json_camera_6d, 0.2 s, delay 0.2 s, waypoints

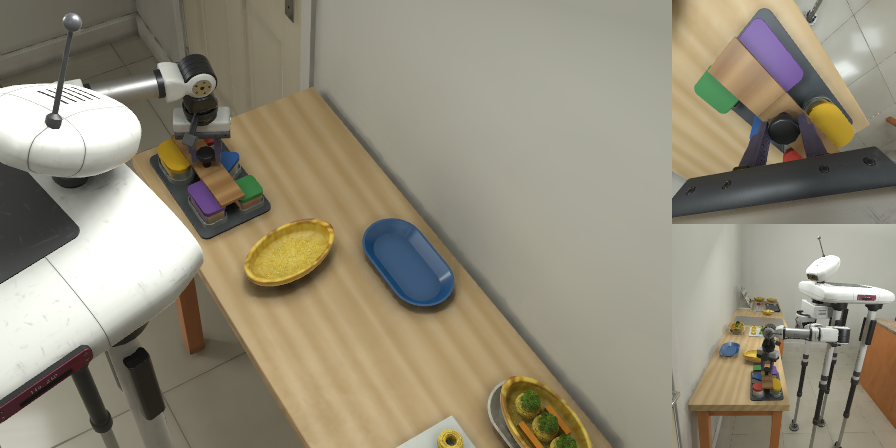R -274 -145 1769, -4 61 79, -100 3 -8, 38. Base. Camera 1418, 5 -61 -79
{"arm": {"position": [-0.274, -0.145, 1.769], "rotation": [0.077, 0.794, -0.603, -0.996, 0.035, -0.082], "gripper": 0.038}, "base": [0.000, 0.000, 0.000]}

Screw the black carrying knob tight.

{"arm": {"position": [-0.274, -0.145, 1.771], "rotation": [-0.381, 0.720, -0.580, -0.923, -0.328, 0.199], "gripper": 0.000}, "base": [0.000, 0.000, 0.000]}
